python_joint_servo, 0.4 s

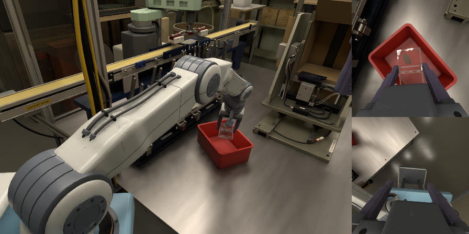R joints -42 16 52 0 112 42, 567 70 603, 0 0 -100, 0 -100 0, 80. L joints 47 71 49 -18 42 36, 702 706 125, 7 37 -93, 95 -31 -5, 54. Torso joints 798. Camera 411 -40 672, 9 84 -54, 100 -9 3
right.servo_j([-0.726, 0.285, 0.902, 0.000, 1.955, 0.726])
right.gripper.move(0.080)
left.servo_j([0.816, 1.248, 0.859, -0.308, 0.731, 0.628])
left.gripper.move(0.054)
torso.move(0.798)

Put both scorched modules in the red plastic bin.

left.servo_j([0.816, 1.373, 0.770, -0.321, 0.695, 0.646])
left.gripper.move(0.049)
